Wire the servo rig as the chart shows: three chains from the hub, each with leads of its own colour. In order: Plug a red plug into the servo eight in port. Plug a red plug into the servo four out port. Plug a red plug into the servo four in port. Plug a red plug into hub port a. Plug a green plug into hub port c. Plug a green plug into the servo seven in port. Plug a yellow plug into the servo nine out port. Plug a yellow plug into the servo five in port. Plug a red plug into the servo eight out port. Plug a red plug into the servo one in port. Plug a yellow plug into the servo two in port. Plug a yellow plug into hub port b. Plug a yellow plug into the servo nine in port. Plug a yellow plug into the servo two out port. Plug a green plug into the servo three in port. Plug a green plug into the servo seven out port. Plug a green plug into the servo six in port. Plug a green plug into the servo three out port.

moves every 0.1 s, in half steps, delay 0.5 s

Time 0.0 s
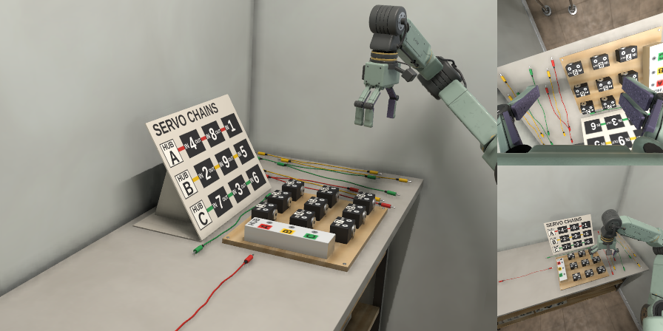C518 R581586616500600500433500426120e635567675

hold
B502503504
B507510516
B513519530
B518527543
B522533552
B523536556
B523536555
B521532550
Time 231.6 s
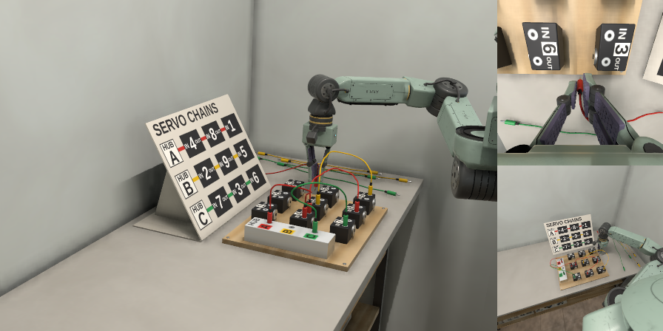C518 R551633653500600500409500542010e640580669

R536482530
R542482520
R554482513
R565482508
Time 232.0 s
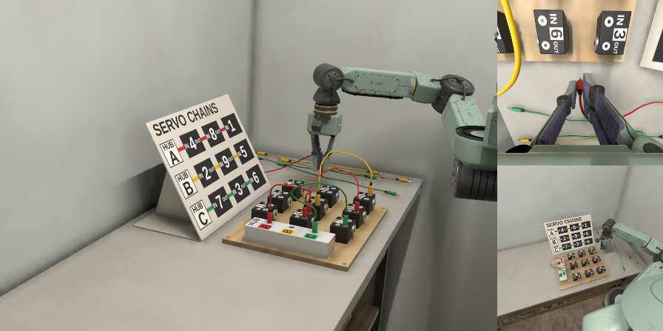C518 R556626660499600500409500542010e646578668

R573482502
R582484496
R581492485
R581498474
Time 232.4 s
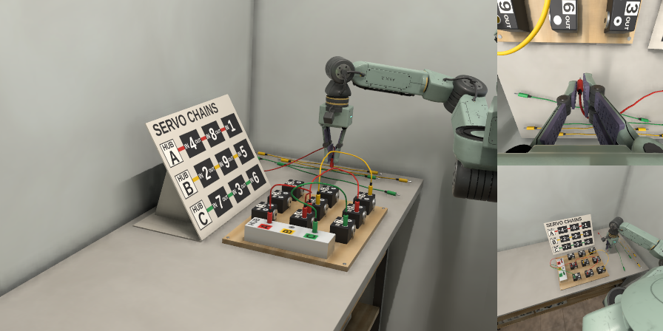C518 R564622665499600500409500542010e652577667

R585498461
R589498450e582510453
R583498446e583486436
R572500445e571482434
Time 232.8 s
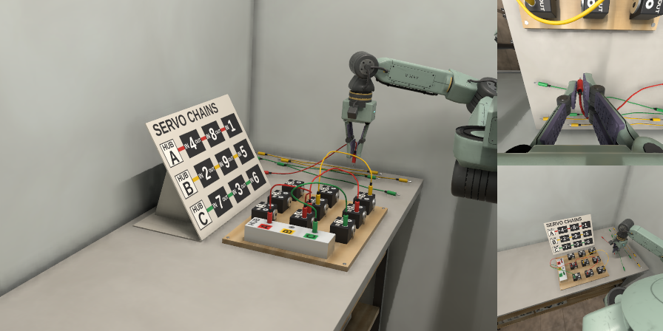C518 R581619664499600500409499542010e667578663

R543500450499500498500
R515500456503500497500
R488498446506500493500
R472498429510500493500e456462520
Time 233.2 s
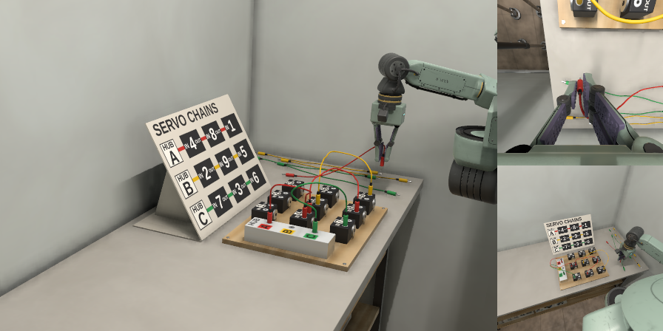C518 R601618654499600501409499542010e689580650

R462500418513500494500e428478549
R459502415511500495500e403494567
R461502421508500494500e393494560
R466502425506500495500e391492550
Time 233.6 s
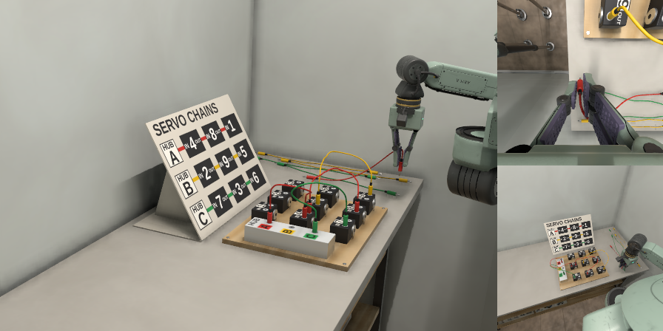C518 R606618643502600503409500542010e693575645

R466502430e390494544
R465502433e397488530
R464504437e402492521
R465506443e410488510
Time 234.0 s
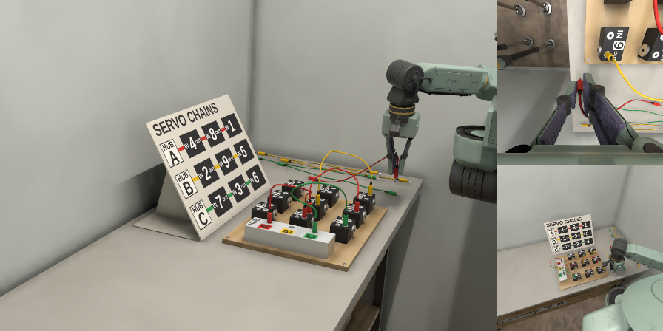C518 R599618627506599512409500542010e680572653

R467508451
R471510461e432490500
R471510471e433512509
R467512486
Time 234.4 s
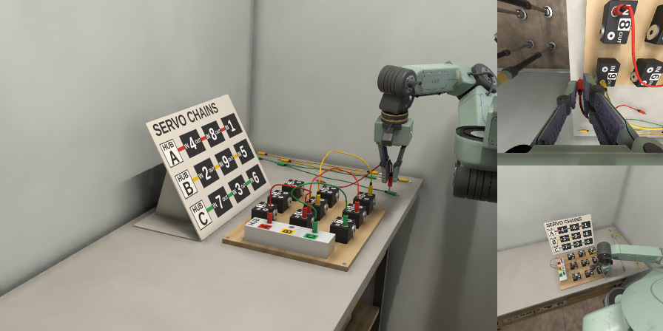C518 R591619612508599515409501542010e656569662

R462512498
R458512504501500502500
R459512512
R463512515
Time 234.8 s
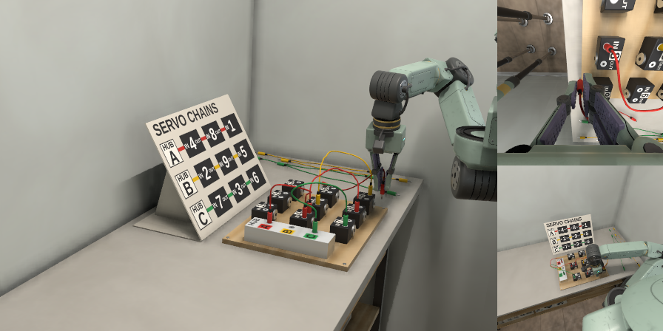C518 R584621602508599514409501542010e635567663

R478508510
hold
hold
hold
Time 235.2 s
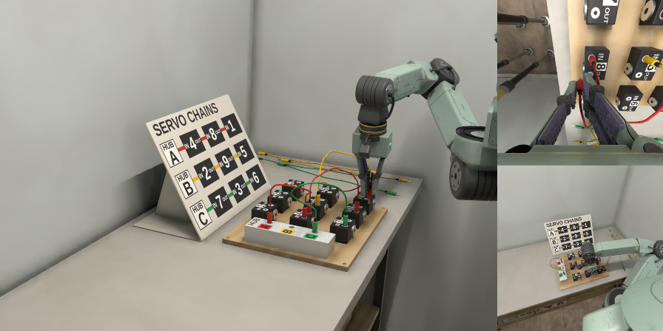C518 R575624602508599514409501542010e628567663

R502504499
R502508499
R502508499
R500508500
